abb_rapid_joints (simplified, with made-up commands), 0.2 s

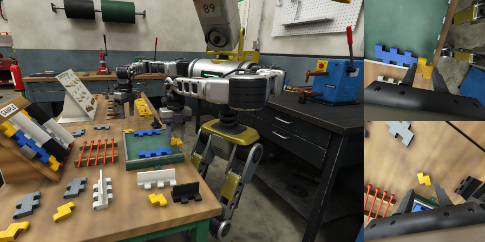R joints 83 84 -84 125 -91 89 -67, 331 -340 96, 0 0 -100, -95 -31 0, 51. L joints 92 18 -95 117 90 -86 -16, 315 10 88, -1 0 -100, -91 42 1, 38. Torso joints 408. Base. Camera 773 540 412, -64 -69 -34, -74 67 2
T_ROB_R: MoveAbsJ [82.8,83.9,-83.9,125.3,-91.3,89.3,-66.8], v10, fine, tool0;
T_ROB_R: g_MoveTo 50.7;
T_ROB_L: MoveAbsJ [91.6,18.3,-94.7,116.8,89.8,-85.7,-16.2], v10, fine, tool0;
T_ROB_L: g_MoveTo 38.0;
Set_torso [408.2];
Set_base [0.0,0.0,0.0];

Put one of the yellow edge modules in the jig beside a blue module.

T_ROB_R: MoveAbsJ [82.8,83.9,-84.0,125.3,-91.3,89.3,-66.8], v10, fine, tool0;
T_ROB_L: MoveAbsJ [90.4,18.0,-95.7,116.7,88.1,-84.8,-15.9], v60, fine, tool0;
T_ROB_L: g_MoveTo 28.0;
Set_base [-0.1,0.0,0.0];
